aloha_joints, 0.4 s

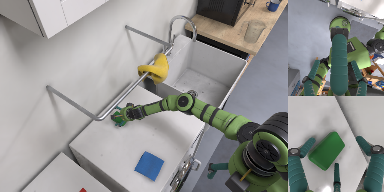R joints 65 60 -106 46 -124 22 -18, 552 -670 890, 50 -48 -72, 50 -51 69, 102. L joints 163 2 -108 60 -18 115 -117, 287 -15 1492, 0 0 -100, 0 -100 0, 102. Torso joints 833. Camera 521 117 2033, -10 -62 -78, -99 16 0
[2.844, 0.029, -1.892, 1.039, -0.322, 2.009, -2.047, 1.00, 1.136, 1.040, -1.855, 0.795, -2.166, 0.387, -0.323, 1.00, 0.833]

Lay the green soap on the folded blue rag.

[2.843, 0.029, -1.892, 1.038, -0.322, 2.010, -2.047, 1.00, 1.087, 0.940, -1.850, 0.593, -1.933, 0.322, -0.541, 1.00, 0.833]
